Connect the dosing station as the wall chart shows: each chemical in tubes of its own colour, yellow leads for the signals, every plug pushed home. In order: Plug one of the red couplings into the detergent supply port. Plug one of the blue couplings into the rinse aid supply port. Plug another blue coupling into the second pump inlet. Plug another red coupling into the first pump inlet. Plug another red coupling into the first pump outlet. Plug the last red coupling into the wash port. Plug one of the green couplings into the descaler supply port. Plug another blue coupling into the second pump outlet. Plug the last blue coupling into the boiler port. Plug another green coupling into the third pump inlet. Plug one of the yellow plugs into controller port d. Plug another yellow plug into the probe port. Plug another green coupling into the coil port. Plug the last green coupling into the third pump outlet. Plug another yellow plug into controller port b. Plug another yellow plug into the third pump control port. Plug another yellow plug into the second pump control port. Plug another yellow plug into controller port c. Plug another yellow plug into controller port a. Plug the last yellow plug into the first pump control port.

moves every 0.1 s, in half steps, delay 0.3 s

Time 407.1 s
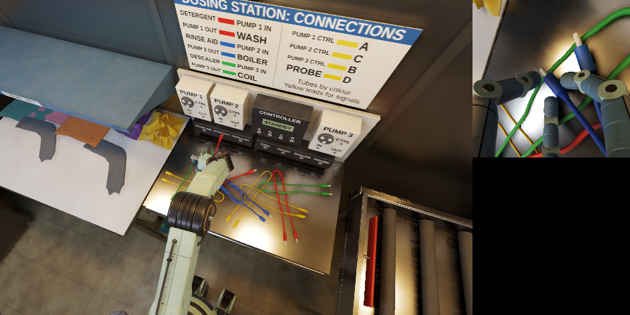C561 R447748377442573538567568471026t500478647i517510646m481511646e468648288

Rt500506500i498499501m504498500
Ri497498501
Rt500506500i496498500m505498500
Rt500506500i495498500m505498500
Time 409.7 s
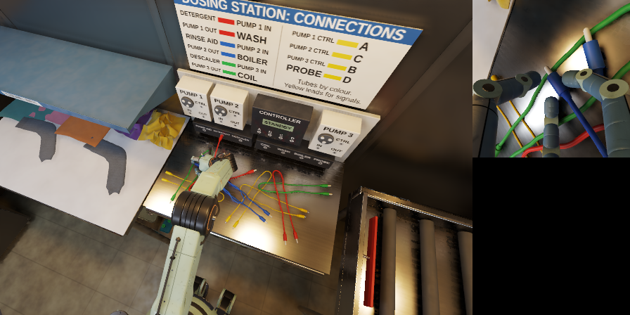C561 R446748374435569532564573475029t500478647i521512646m481511646e470650289

R500508500498496502500m500500499
R500508502i497501500m500501500
R500508504i497502500m500501500
hold
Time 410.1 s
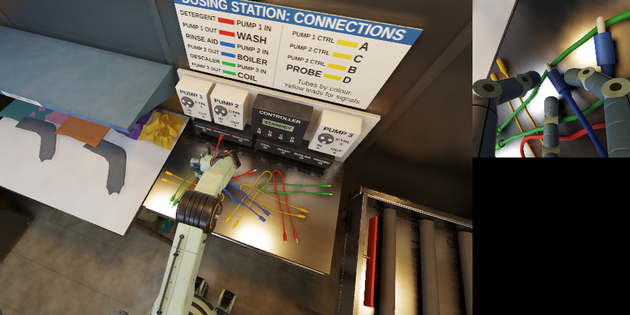C561 R445748371429567522564574481030t500478647i523512647m481511647e471654291

Ri498504501m501503501
Ri498504501
Ri498505501
Rm502504500
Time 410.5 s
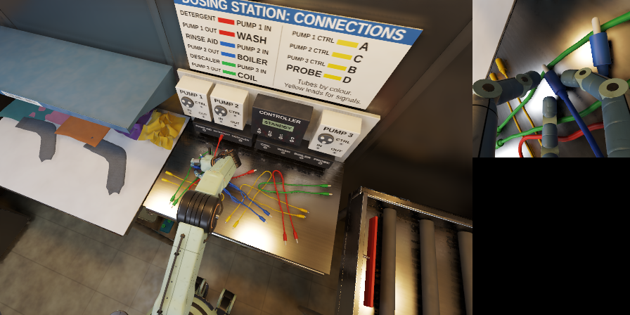C561 R446749372429567521564574481028t500478647i520509646m480509646e471655291

hold
Ri498506501m502505500
hold
hold
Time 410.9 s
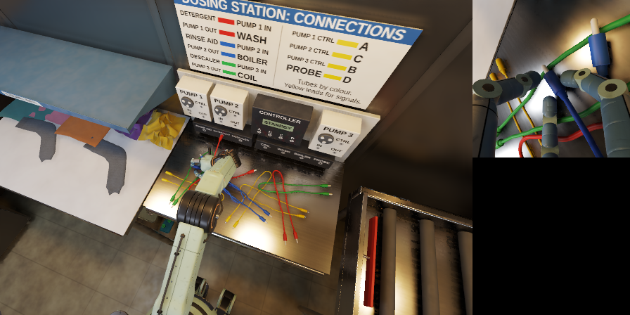C561 R446749372429567521564574481027t500478647i519509646m480509647e471655291

Ri499506501m502505500
R500508502t500506500i495500500m505500500
R500512502i495499500m505499500
R502512504t500506500i495498500m505499500
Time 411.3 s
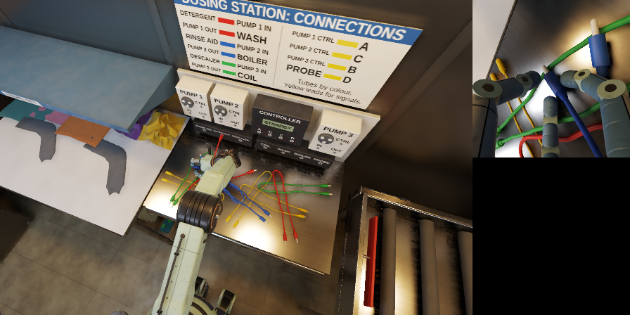C561 R446749372429567521564574481027t500478647i519510647m481510647e471655291

R502512504t500506499i495499500m505499500
R500510504t500506499i495500500m506500500
Rt500500499i500502500m506501500
Rt500501499i497501499m504502499
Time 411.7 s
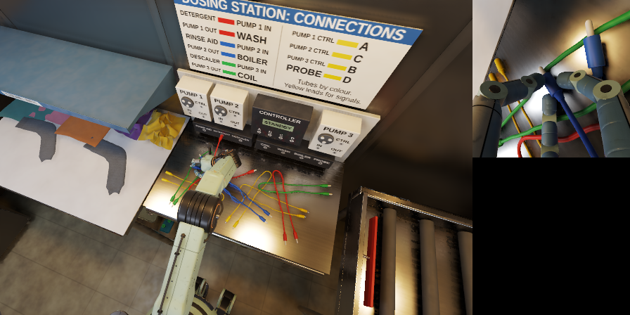C561 R446749372429567520564574481017t500484647i515506646m483506646e472656292

Rt500507497i491498496m510499495
Ri490497496m511498495
Rt500508497i489497495m511498495
hold
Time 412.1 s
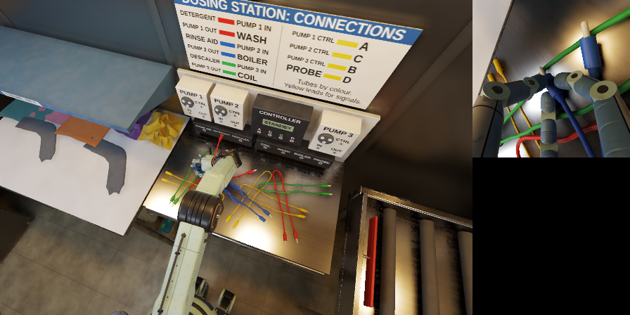C561 R446750372429567520564574481013t500486646i513505646m485504647e472657292

Ri489496495m512498495
Rt500507496i488496494
Rt500508496i487495493m514497494
Ri486495493m514496493
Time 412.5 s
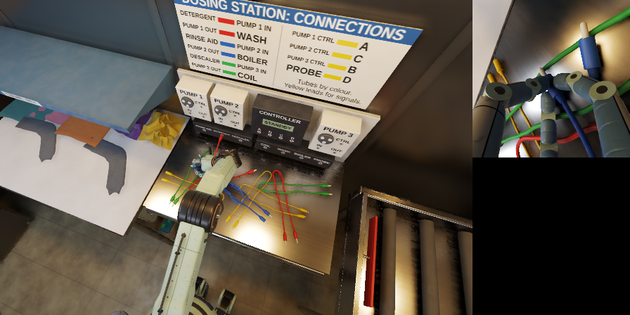C561 R446749372429567521564574481009t500489645i512505646m486503646e472657292

Rt500509496i485494492m515496493
R500500502t500510495i484493491m516495492
R500492502
R500484502
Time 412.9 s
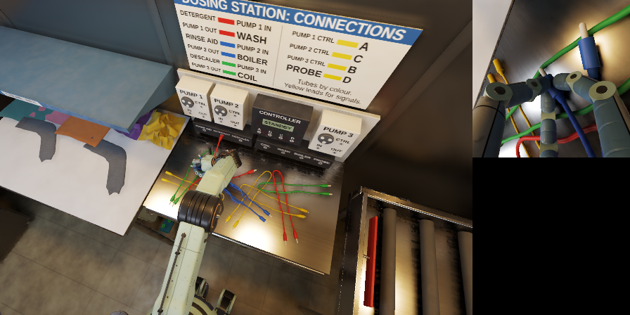C561 R446750372429567521564574481008t500490645i512504646m487503645e472657292

R500476500i484495492m516496492
R500470500
R500470500
R498474500
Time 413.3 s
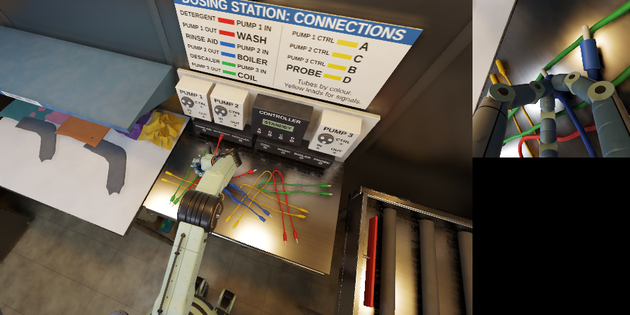C561 R446748373429567520564574481003t500495643i511503645m488502645e471656292

R498478500
R500488500
hold
hold
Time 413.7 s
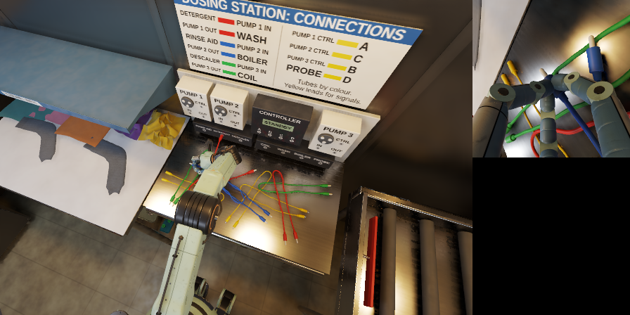C561 R446741373429567521564574481002t500495643i511503645m488501645e471652290

hold
R500498500502506500500
R500494502502514500500
R500492502502520500500
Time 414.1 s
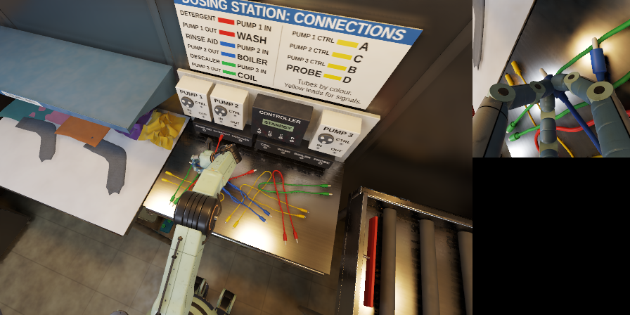C561 R446740373429567521564574481002t500495643i511503645m488501645e471651289

R498492502502524498500
R497490506502530496500
R499488508502534496500
R499488512504534496500
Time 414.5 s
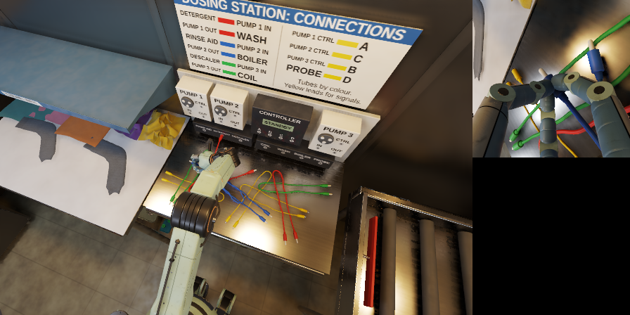C561 R446739373431566530561575475002t500495643i511503645m488501645e470647287

R497488516504534494500
R496490518503534492500
R498492518503536490500
R498494522503534490500
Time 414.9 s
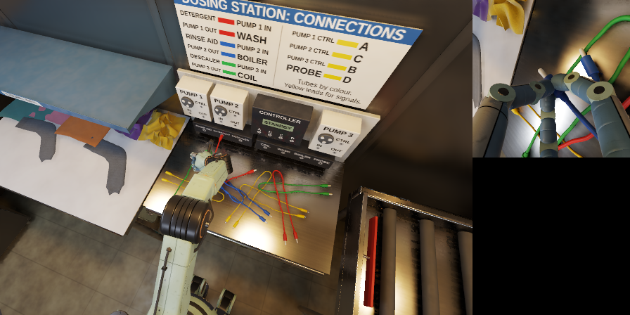C561 R446736376443567547555574462002t500495643i511503646m488501645e467639282

R498492526503534490500
R500494528503534490500
R499494530503534490500
R499496532501536492500
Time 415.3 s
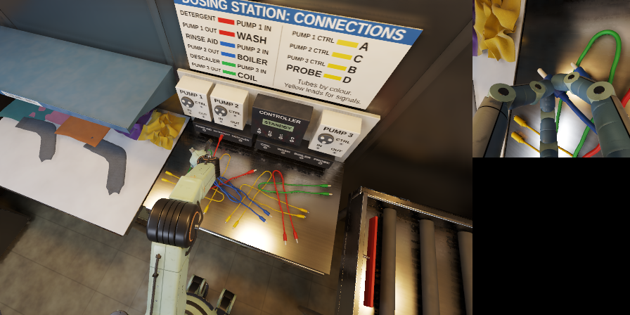C561 R446735381461569561548571450002t500495643i511503646m488501645e461634279

R499496534501536492500
R499496536501534490500
R499498536501534492500
R499498538501536494500
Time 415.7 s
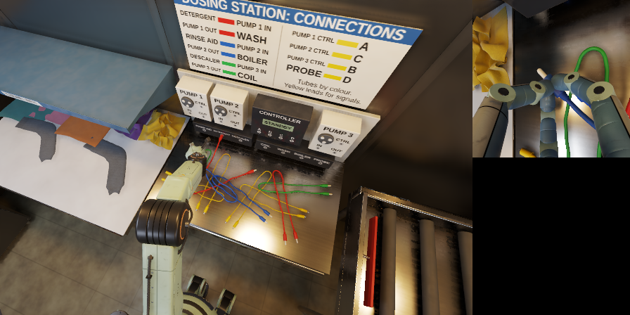C561 R447734388483570569538569439002t500495643i511503646m488502645e456633279

R499498538501536494500
R499496538498534496500
R499498536498534498500
R497500534498534498500i485495491
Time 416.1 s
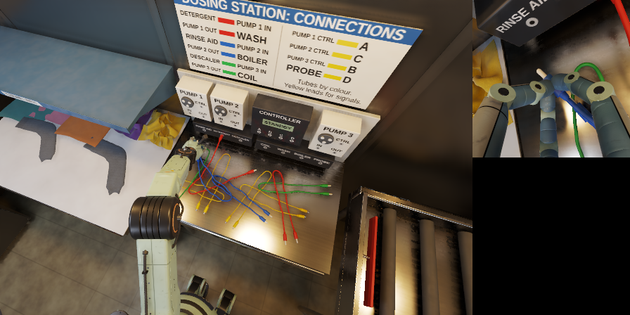C561 R448734396505571570524567430002t500495643i511503646m489502645e449636282

R499498530500532498500
R500498526500528500500t500505498i487494492
R500500522500522502500
R502502520502514502500t500497504i499500502m502501502
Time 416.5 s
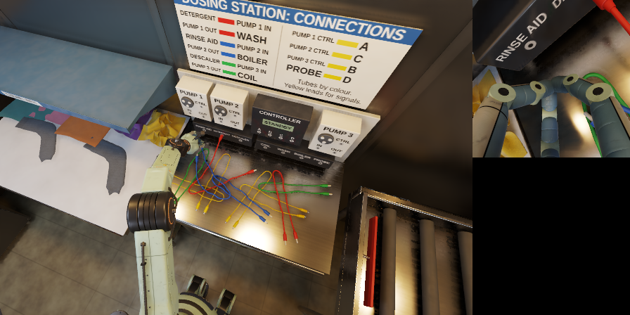C561 R448733403524572565507566425000t500496642i508503645m492503644e444643287

R506502521t500498504
R505502514502502500500t500499503i497500501
Rt500502501i494498499m506499499
Rt500503498i492497496m508497496
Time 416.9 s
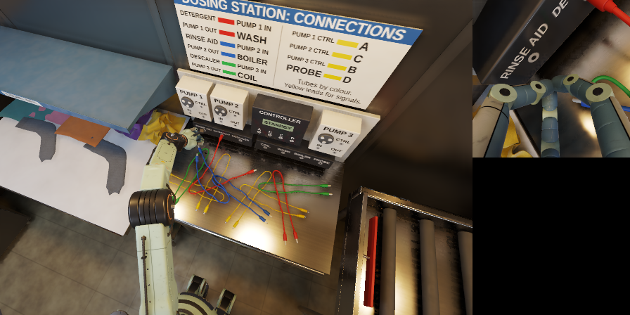C561 R449734408532572561495566425001t500495645i509504647m490503646e440649291

Rt500508496i486493492m514493492
Rt500510494i483491489m517491489
R500500496500494498500t500503497i490495493m510495493
R499500492502488498500t500491500i503502498m497502498
R497500488502482500500t500484501i511506500m489506500
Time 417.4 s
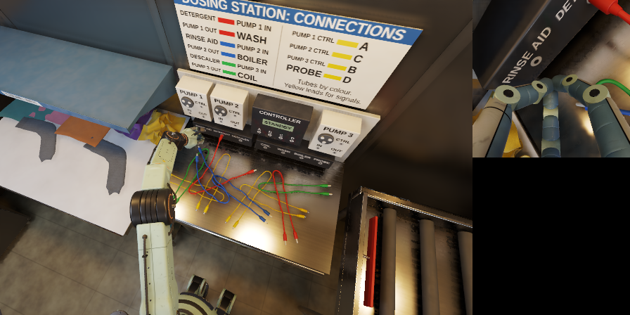C561 R449734409532572562495567426000t500495646i508504647m492504647e440651292

R497500484502478500500t500484502i511507501m489507501
R498500482502474500500t500490501i509506501
R498502482502470500500
R498506480502468502500i502501500
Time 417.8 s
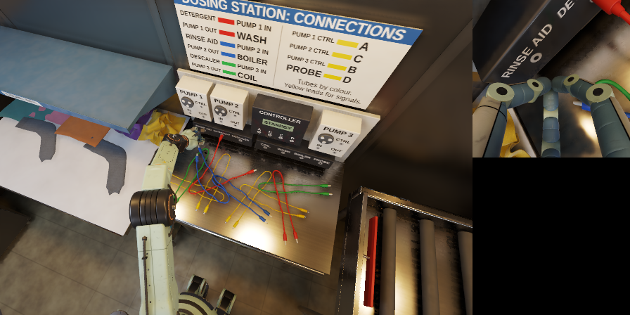C561 R448734407528571565501567426007t500488645i510505646m490505645e442648291

R498508480502468502500
R502510480502470504500
R504512478501470506500
R504516476501470506500
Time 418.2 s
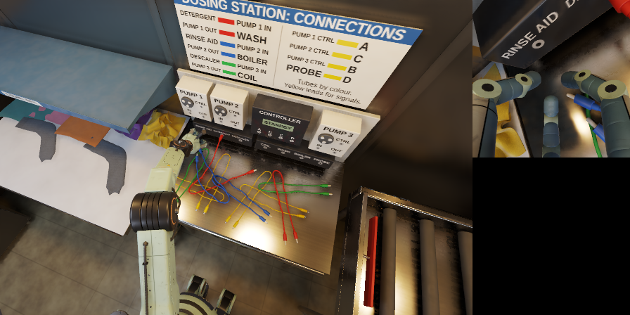C561 R447734403513570571517569429027t500478647i518511647m482511647e446642287

R506516478501472506500
R504514482501476506500
R503514486501482506500
R503512490500486504500
